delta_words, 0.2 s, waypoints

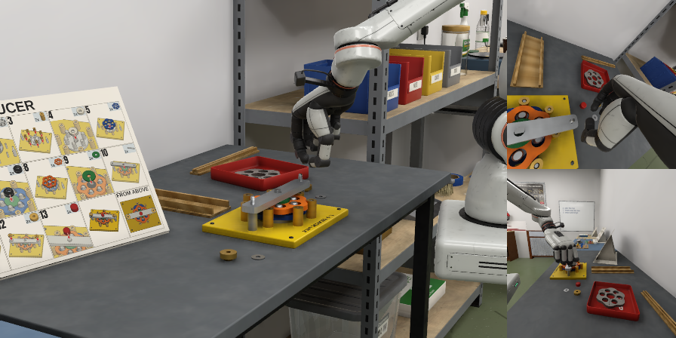R 119 415 1715, -3 100 0, -39 -1 92, 8, tips 25 45 154, 25 87 155, 9 62 103, -14 57 92, -30 56 83. Base. Camera 501, 0 24 97, 100 0 0

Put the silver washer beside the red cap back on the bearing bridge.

R right 16 down 11 away 29 tipaway 1 cw 9 tipright 1 open 4t500498501i499502501m500500503r500500503l500500502 B500500500
